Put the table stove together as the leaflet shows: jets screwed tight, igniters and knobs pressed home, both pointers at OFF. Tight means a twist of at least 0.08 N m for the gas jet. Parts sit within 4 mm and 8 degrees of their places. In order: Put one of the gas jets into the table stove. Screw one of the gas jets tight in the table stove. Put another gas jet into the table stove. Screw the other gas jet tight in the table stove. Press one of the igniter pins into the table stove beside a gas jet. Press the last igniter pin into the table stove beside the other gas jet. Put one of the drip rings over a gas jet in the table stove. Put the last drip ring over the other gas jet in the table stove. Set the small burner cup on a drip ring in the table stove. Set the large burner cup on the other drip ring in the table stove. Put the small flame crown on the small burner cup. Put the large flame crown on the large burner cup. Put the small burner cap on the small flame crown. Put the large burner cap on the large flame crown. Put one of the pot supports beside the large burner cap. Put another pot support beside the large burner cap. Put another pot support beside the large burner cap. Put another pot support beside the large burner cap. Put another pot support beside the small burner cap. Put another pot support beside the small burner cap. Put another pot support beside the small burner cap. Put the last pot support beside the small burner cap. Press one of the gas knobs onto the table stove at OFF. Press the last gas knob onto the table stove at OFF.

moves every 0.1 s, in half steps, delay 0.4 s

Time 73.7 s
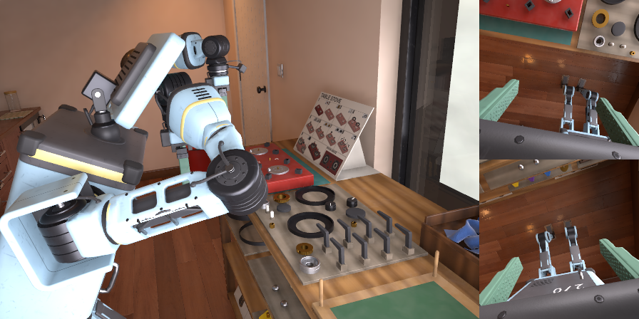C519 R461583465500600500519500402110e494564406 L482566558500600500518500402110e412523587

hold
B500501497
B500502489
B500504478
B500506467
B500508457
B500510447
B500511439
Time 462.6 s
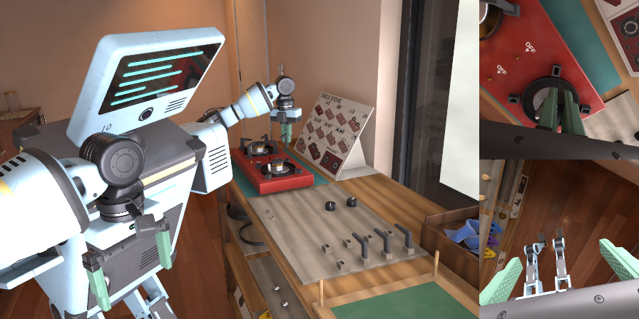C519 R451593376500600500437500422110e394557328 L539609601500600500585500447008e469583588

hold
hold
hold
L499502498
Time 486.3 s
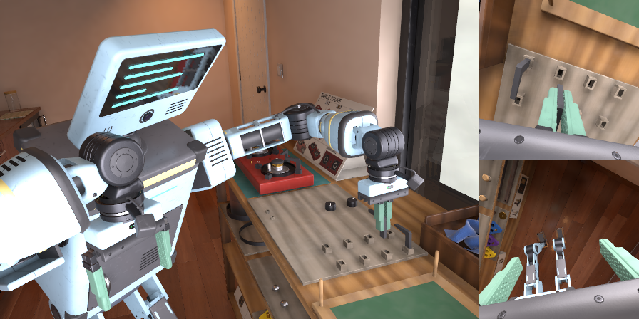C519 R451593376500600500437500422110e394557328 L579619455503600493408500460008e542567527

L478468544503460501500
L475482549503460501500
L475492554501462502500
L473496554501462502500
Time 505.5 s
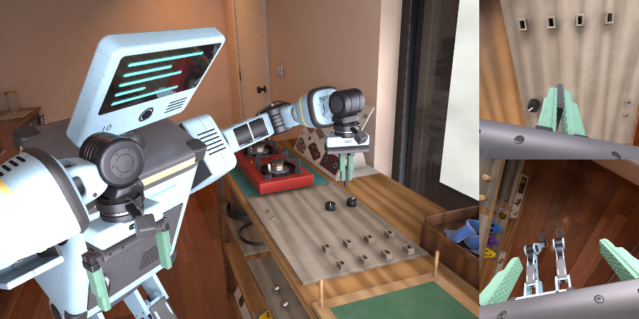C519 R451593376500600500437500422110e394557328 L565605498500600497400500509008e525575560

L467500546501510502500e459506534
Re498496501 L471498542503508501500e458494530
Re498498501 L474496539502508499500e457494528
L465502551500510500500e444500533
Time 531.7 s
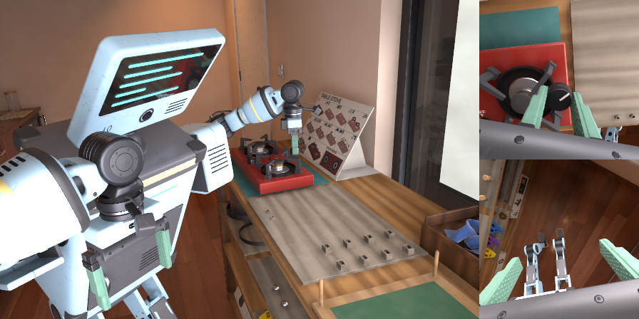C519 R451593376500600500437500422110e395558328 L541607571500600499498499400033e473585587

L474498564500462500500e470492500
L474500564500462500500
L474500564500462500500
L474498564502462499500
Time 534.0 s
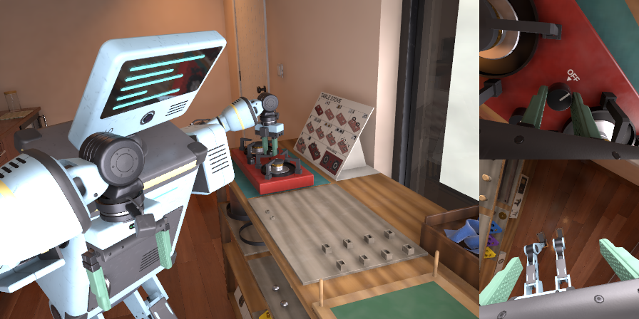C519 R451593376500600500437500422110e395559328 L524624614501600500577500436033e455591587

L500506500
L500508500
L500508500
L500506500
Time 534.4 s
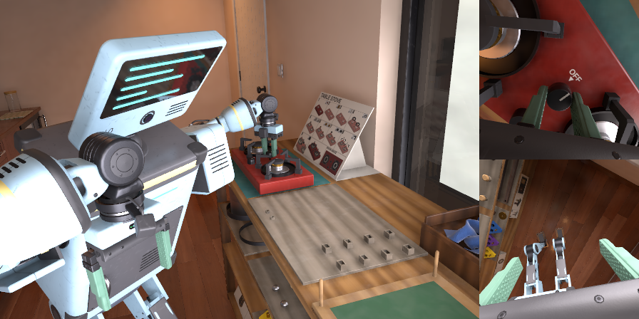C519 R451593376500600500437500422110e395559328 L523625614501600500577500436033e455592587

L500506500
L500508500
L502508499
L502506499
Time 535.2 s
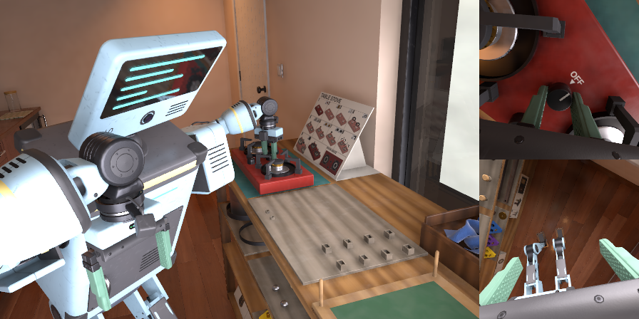C519 R451593376500600500437500422110e395559328 L523628614500600500577500436033e454593587

hold
hold
hold
hold
hold
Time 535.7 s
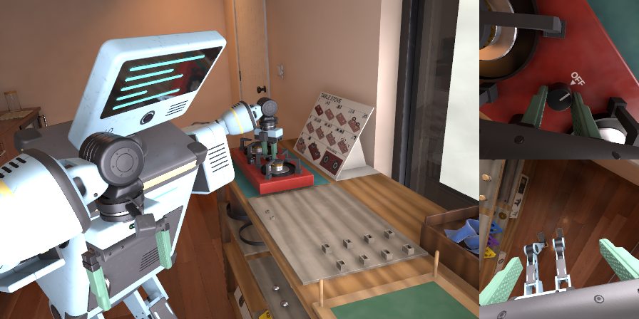C519 R451593376500600500437500422110e395559328 L523628614500600500577500436033e454594587

L501498497
L501496497
hold
L501494497
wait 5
L499498498
hold
hold
hold
L500500500
hold
hold
hold
L500500500500500500515
hold
hold
hold
hold
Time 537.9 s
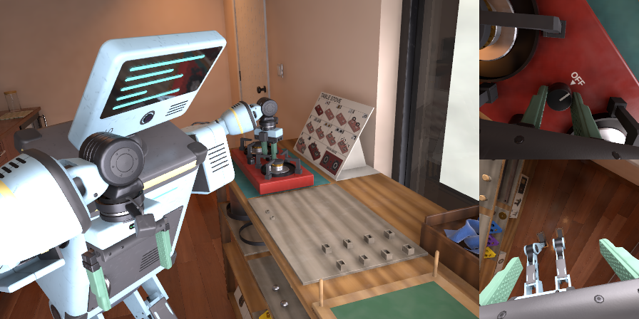C519 R451593376500600500437500422110e395559328 L523628614501600500577500436033e454594587

hold
L499478498
L499454498
L500432500
L496418501498500501507
L480414499500506500500
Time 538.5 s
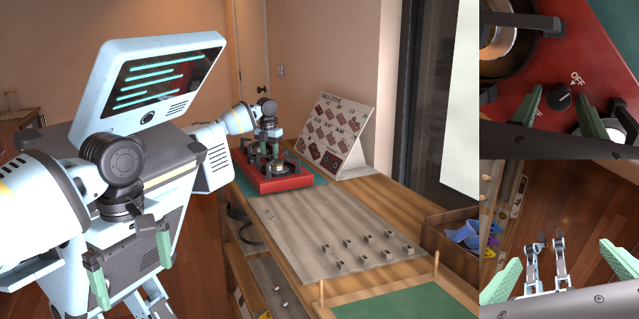C519 R451593376500600500437500422110e395559328 L523628614501600500577500436048e454593587

L461422493503512497514
L440438485505520496500e444474492
L427454479505526496515e423478487
L421462479506530494500e417484481
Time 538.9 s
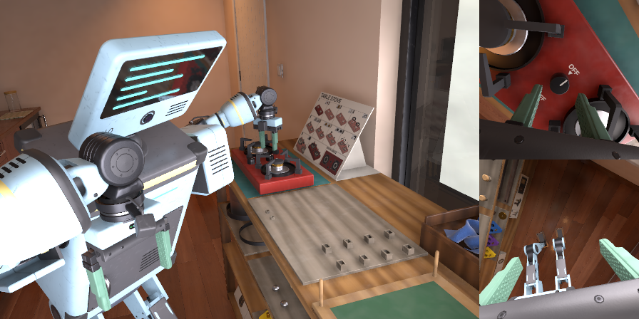C519 R451593376500600500437500423110e395559328 L523613614501600500576499435055e456586587

L421464479506530492514e417490475
L420464478504530492500e419490469
L419462476504530492510e422486466
L427466479502526495500
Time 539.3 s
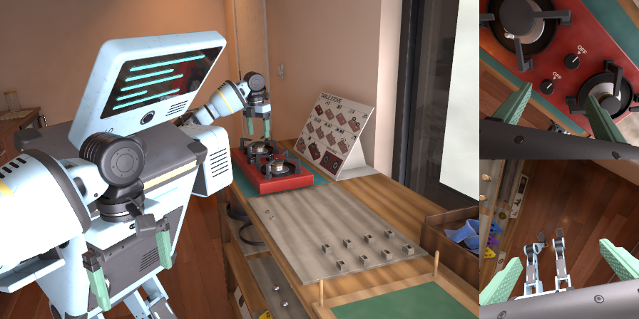C519 R451593376500600500437500422110e395558328 L509600611504600504565500424083e441581585

L439472484502522495504e445492471
L459482487501516496500
L474490492499510498500
L488498496500504500500
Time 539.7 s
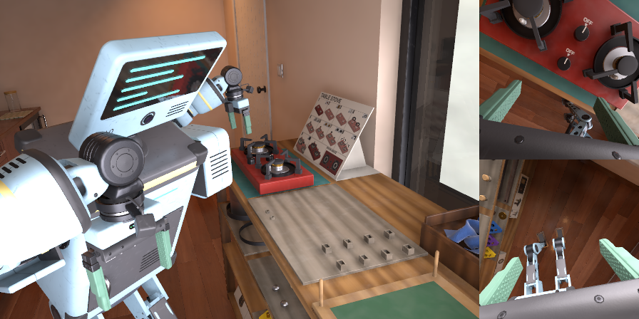C519 R451593376500600500437500422110e395559328 L492592606512599506546500411106e424579578

hold
L500500500
hold
hold
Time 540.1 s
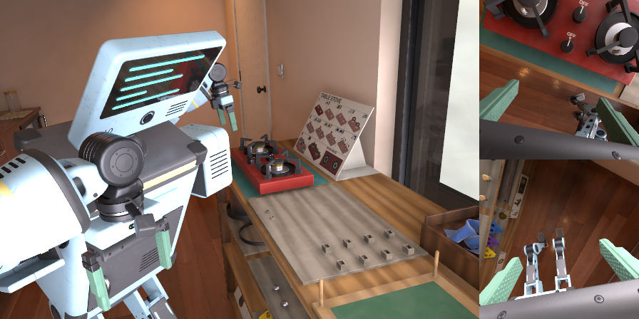C519 R451593376500600500437500422110e395559328 L484588604515599505537500407110e419579575

hold
hold
hold
hold
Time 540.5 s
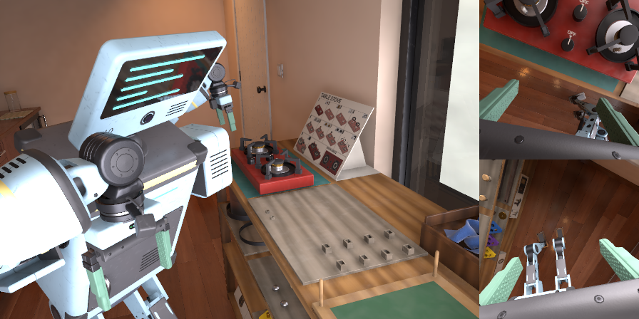C519 R451593376500600500437500422110e395559328 L484588604514599506537500407110e419579575

hold
hold
hold
hold
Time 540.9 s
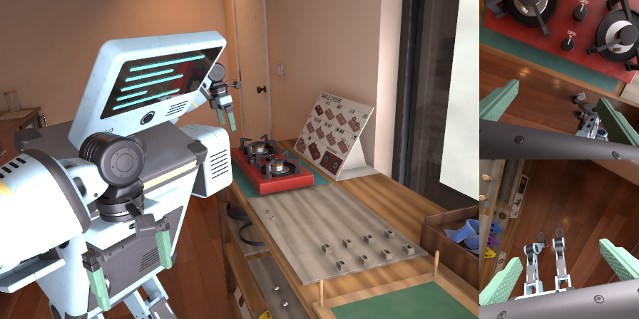C519 R451593376500600500437500422110e395559328 L484589604514599505537500407110e419579575

done
